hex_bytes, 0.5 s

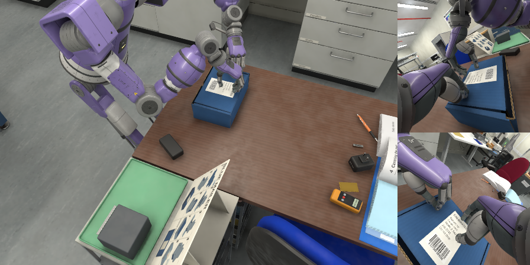R 73 915 907, -14 99 1, 99 14 -7, 36, tips 14 21 124, 21 73 126, 4 73 125, -13 73 122. L 97 932 997, -4 93 -36, -21 34 92, 0, tips 15 -47 122, 21 -53 125, 5 -48 124, -13 -51 122. Base. Camera 1771, -3 80 60, 100 4 0

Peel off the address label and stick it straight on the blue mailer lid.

8038148B68198007FE9FB800800800800800800800800800800800800800800800800800800FF4800800800800800800800800800800800800800800800
